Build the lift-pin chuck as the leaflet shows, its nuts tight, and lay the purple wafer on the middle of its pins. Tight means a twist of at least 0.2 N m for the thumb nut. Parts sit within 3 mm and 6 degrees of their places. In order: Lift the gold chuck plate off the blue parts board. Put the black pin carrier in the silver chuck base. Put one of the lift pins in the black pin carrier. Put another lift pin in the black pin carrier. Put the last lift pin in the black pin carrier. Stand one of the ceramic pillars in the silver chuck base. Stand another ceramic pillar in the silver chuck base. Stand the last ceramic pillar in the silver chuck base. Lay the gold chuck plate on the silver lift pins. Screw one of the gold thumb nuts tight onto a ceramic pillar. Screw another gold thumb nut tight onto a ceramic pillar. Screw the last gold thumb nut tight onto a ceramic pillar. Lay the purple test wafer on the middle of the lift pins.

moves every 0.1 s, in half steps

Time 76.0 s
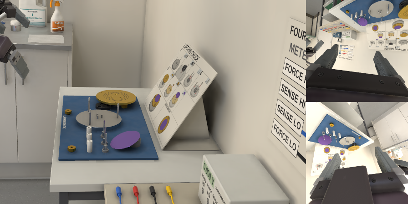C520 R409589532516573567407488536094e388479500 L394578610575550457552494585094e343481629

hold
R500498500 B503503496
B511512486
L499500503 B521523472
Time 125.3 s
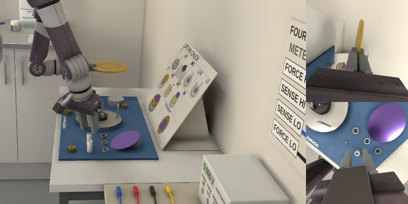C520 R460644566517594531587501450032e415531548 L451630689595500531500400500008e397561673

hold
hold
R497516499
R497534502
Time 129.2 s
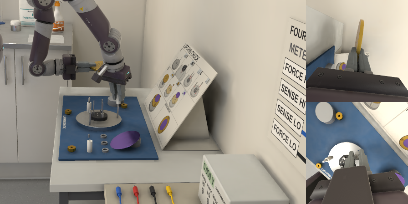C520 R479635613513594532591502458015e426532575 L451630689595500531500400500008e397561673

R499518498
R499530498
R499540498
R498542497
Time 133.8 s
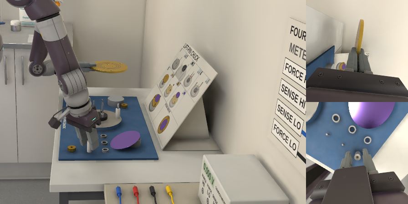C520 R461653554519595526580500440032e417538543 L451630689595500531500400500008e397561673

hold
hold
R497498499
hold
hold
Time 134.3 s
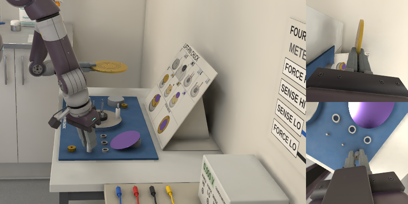C520 R461653554520595526580500440015e417537543 L451630689595500531500400500008e397561673

hold
R497496499
R497480499500500500495
R497460502
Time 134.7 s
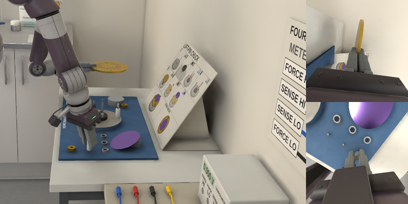C520 R461650554520595526580500440015e416536543 L451630689595500531500400500008e397561673

R496444515500496500500
R493436536500488500500
R491444564500480500500
R489460586500474500500
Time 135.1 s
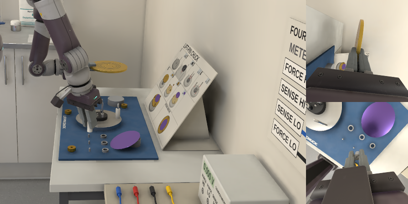C520 R460639564517595527585499448015e413526547 L451630689595500531500400500008e397561673

R488472598501470502500
R486478602501470502500
R484480603503470501500
R483482599503470501500
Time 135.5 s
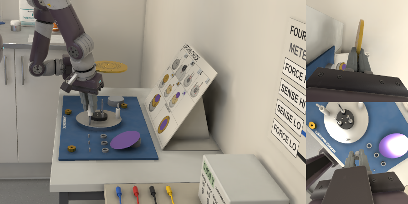C520 R457634586511595530595500467015e413523558 L451630689595500531500400500008e397561673

R487488580503474501500
R490496556503482501500
R496500529
R497500509502496499500
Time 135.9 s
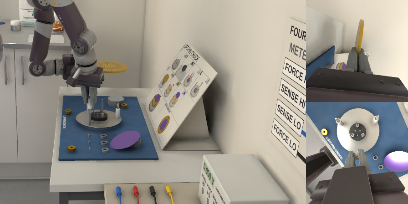C520 R456634596507595531597500478015e413523564 L451630689595500531500400500008e397561673

hold
hold
R498504497
R501510497501500502500
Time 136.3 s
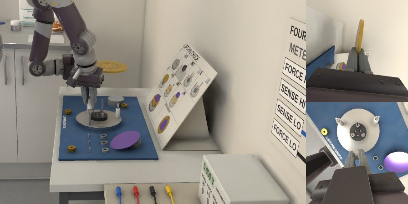C520 R456634596507595532598500479015e413524564 L451630689595500531500400500008e397561673

R501516497
R499522498
R496534498
R496544498
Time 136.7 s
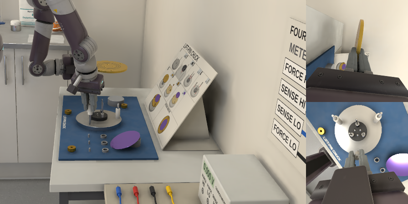C520 R456641596506595532598501479015e415528564 L451630689595500531500400500008e397561673

R498544497
R499536498
R499526498
R497516499
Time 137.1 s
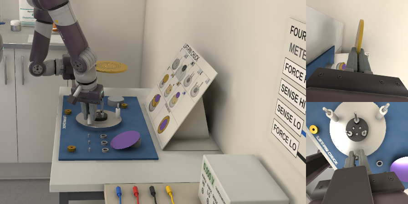C520 R456648596506595532598501479015e417535565 L451630689595500531500400500008e397561673

R496506498
hold
R499500498
hold
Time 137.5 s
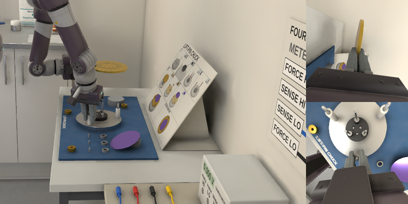C520 R456649596506595532598501479015e417536565 L451630689595500531500400500008e397561673

hold
R499500498500500500513
hold
hold
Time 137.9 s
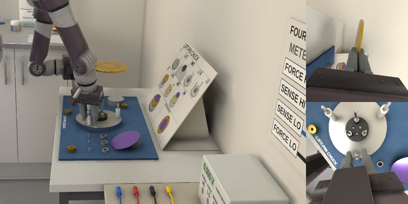C520 R456649596506595532598501479028e418536565 L451630689595500531500400500008e397561673

hold
R496494498 L498494494
R496476498 L498496472501506497500
R499456496500502500500 L497498443501514497500
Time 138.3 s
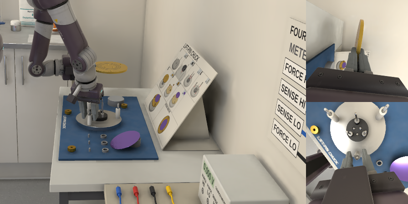C520 R456646596506595532598501478028e417534565 L451630686596500528500400500008e398561672

R502442482502512499500 L499498413501522497500
R503436466502522499500 L499498393501526497500
R504436453502528499500 L498498385501528497500
R505442448503530498500 L497498383501530497500
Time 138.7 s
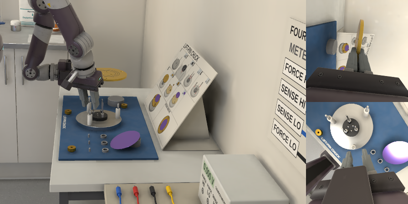C520 R457633589513594532593500463028e412523561 L451631663600500509500400500008e401563663

R507448447503532498500 L497500383502530499500
R507450447503534498500 L498500385502530499500
R507450447505534497500 L498500385501530497500
R505450448505534497500 L497500383501530497500
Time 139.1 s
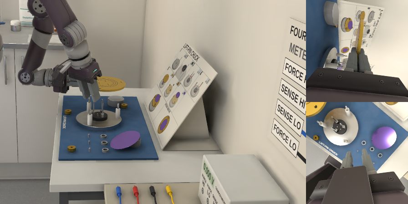C520 R459622578523592531581499441028e404515554 L451631639599500488500400499008e404564649

R505456455504530499500 L495502384499530498500
R504464463504522499500 L494504390499530498500
R502480479502512499500 L495508411501524497500
L497510439501516497500
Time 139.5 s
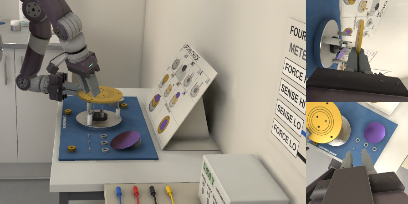C520 R460616571528591530572500431028e400510551 L451633619596500471500400499008e404565635

R498498501500502500500 L498506470499508498500
R498498501
L497496499
hold
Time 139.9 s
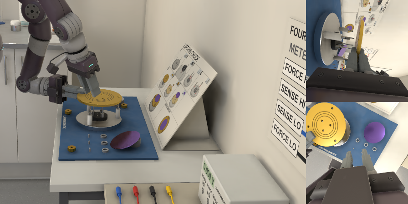C520 R460617571528591529572500430028e400510551 L451634615595500468500400499008e404566633

hold
hold
R498498501
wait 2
L498502501498500497500
L498508501497500495500
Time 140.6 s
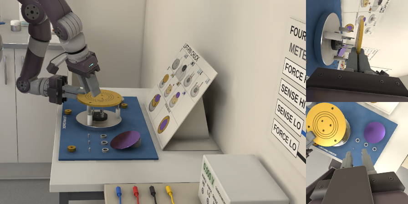C520 R460616571528591529572500430028e400510551 L451635615595499468499400500008e404567633

R498498501 L498512501
L497512499
L497514499
L496516501
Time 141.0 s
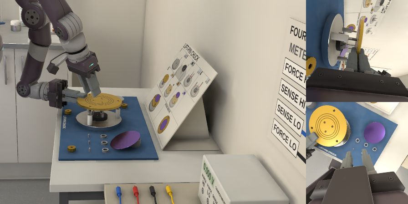C520 R460616572528591529572500430028e400510551 L451638615595499468499400501008e404571633

L498518501
L498520501
L498518501
L498512501
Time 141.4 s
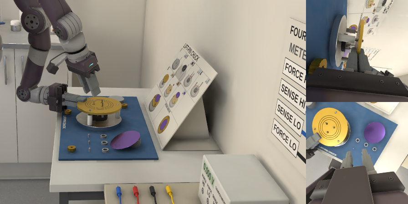C520 R460616572528591529572500430028e400510551 L451642615595500468500400500008e404575633

L498510501
hold
hold
L498504501494500492500
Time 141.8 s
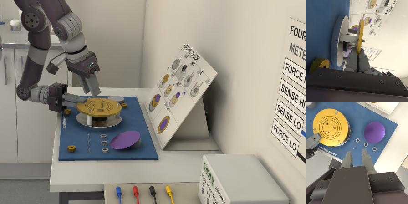C520 R460616571528591529572500430028e400510551 L451643615595502468502400499008e404574633

hold
L498502501
L498492501
L498480501
L498468501
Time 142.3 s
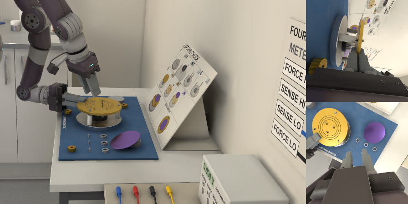C520 R460617572528591529572500430028e400510551 L451642615595499468500400501008e404574633

R496496501 L498462501
L498464501
L497468499
L497480499
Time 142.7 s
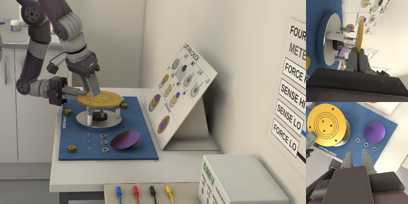C520 R460616572528591529572500430028e400510551 L451636615595499468499400501008e404568633

hold
L498496501
hold
hold
L497502499
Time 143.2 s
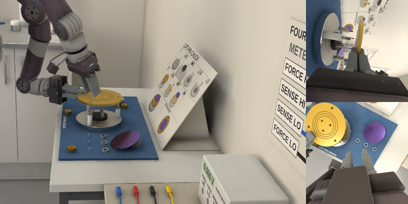C520 R460616572528591529572500430028e400510551 L451634615595499468499400501008e404567633

L499508498
L500510500
L498512501
L497514502
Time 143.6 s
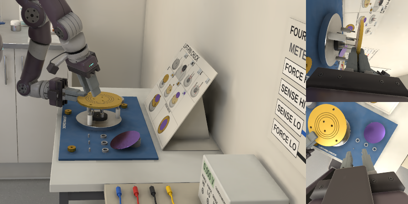C520 R460616572528591529572500430028e400510551 L451637615595499468499400501008e404570633

L496514501
L497516499
L497520499500500500500
L498518501
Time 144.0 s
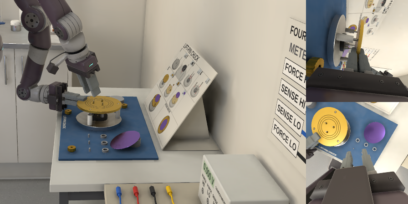C520 R460616572528591529572500430028e400510551 L451641615595499468499400501008e404574633

L498510501
L498506501
hold
hold
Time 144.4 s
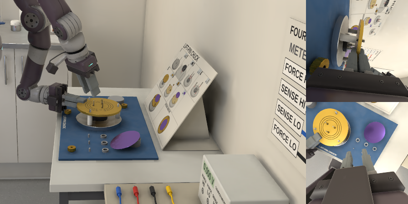C520 R460616571528591529572500430028e400510551 L451643615595502468502400499008e404574633

L498490501
L498480501
L498470501
L498464501
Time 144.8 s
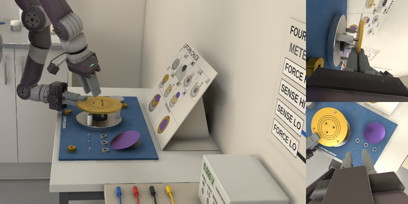C520 R460617572528591529572500430028e400510551 L451640615595500468500400501008e404572633

L498464501
L497468499
L497480499
L500490500
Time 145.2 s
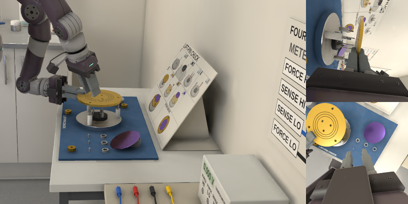C520 R460616572528591529572500430028e400510551 L451635615595500468500400500008e404567633

hold
hold
L497502499499498496500
L497508499
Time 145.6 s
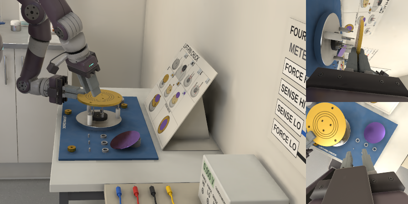C520 R460616572528591529572500430028e400510551 L451635615595499468499400501008e404567632

L497512499
L497512499
L496512501
L497514502
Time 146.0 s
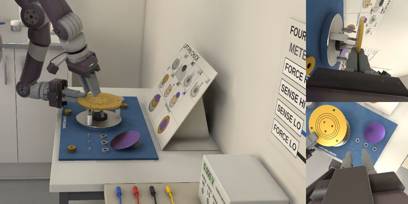C520 R460616572528591529572500430028e400510551 L451638615595499469499400501008e404571632

L498518501
L497520499
L497516499
L498512501
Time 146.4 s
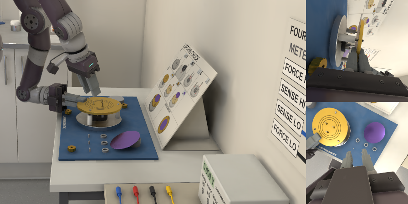C520 R460616572528591529572500430028e400510551 L451642615595499468499400500008e404575632

hold
hold
hold
L498492501
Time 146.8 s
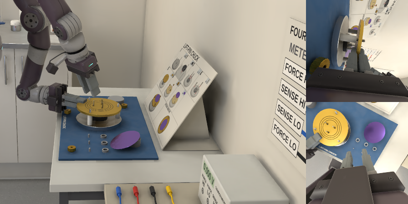C520 R460616571528591529572500430028e400510551 L451643615595502469502400499008e404574632

L498480501
L498468501
L497464499
L497464499
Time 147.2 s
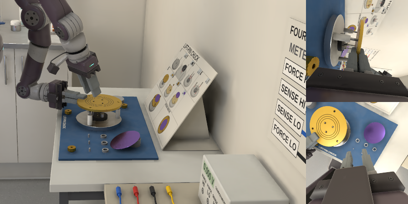C520 R460616572528591529572500430028e400510551 L451638615595499469499400500008e404571632

L497468499
L498480501
hold
hold
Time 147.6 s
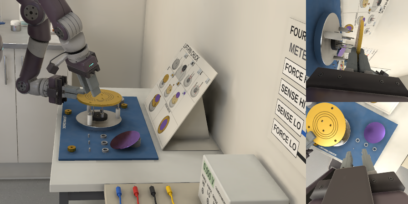C520 R460616572528591529572500430028e400510551 L451634615595499469499400500008e404567632

hold
R486510519493488500512 L498488518499496498500
R475522541486474497500 L498482540499494498500
R465534565479460498500 L500484570499488498500
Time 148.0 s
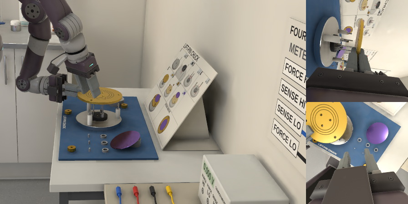C520 R458619575526593527578497437040e401511554 L451633619596499471500400500008e404565635

R458544580476450500500 L498490596501482497500
R454548585476446500500 L499494608499480496500
R454548585477444501500 L499496608498480497500
R453546583478444503500 L498496606499480498500
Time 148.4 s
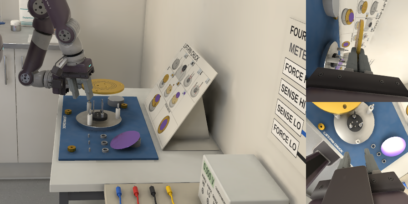C520 R450628590518596519594489467040e407513567 L451632638598499481499400500008e403565653

R453546583479444505500 L498494606499480498500
R451546585482442505500 L498494606499480498500
R451548585483442507500 L497496602499480498500
R454548581484444509500 L498494582501484497500
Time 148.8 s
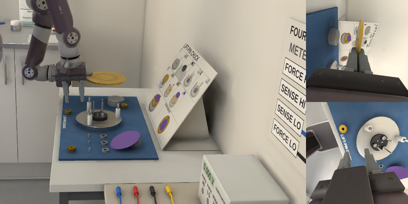C520 R440639610507599508598491516040e411521585 L450632663600500497500400501008e398564669

R456546577484446509500 L499494559501488497500
R465542558490456507500 L499496530
R476536539495470506500
R487520516498486504500
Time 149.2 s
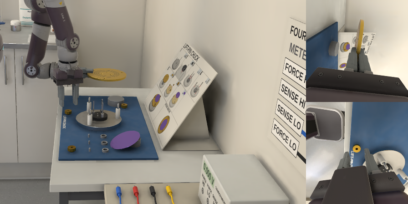C520 R433649623501600499588500547040e409531597 L450632672600500502500400501008e395564673

R495506503501496502500 L499494496
R498498497
R498498497
hold
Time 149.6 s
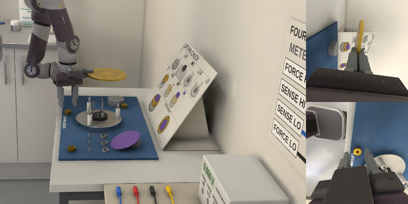C520 R432650624500600500587500548040e409532598 L450632672600500502500400501008e396563673

hold
hold
R499498496 L499494496
hold
hold
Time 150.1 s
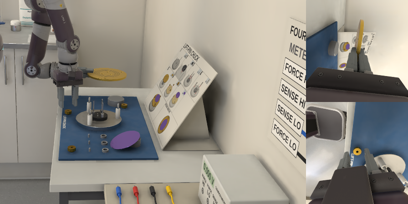C520 R432650624500600500588500548040e409532598 L451632672600500502500400501008e396563673

hold
hold
R498514497
R499528496
R499532496
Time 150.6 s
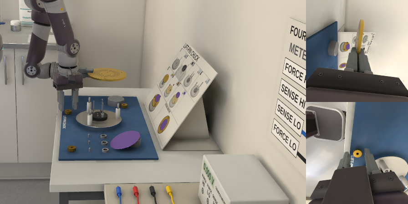C520 R432654624500600500588500548040e410535598 L451632672600500502500400501008e396563673

R499526496
R498514497
hold
hold
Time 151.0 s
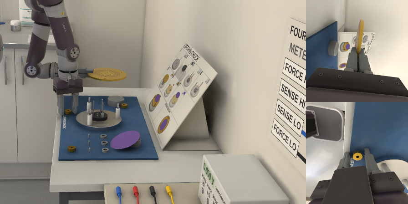C520 R432657623500600500588500548040e411538599 L451632672600500502500400501008e396563673

R499498498500498500478
hold
hold
hold
R499496496 L498496494
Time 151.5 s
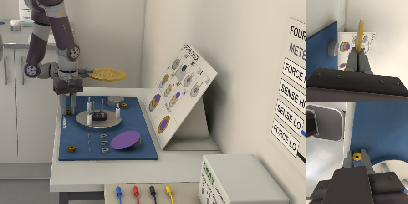C520 R432657623500600500587501549024e411538599 L451632672600500502500400501008e396563673

R503478486502500499493 L498496472501504497500
R508460473 L498496448501508497500
R518454441500496500500 L497496422501512497500
R526456414498492501500 L497496400501518497500
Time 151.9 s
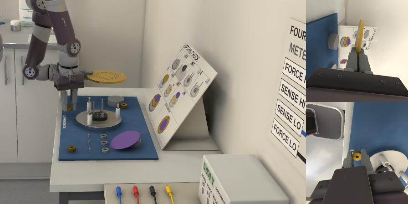C520 R435650618500600501587499550024e412531594 L451632662600500497500400501008e399564667

R531460401497492499500 L498496392501520497500
R533462400497492499500 L498496392501520497500
R533464400497492499500 L498498395501520497500
R533464400497492499500 L497496393501520497500
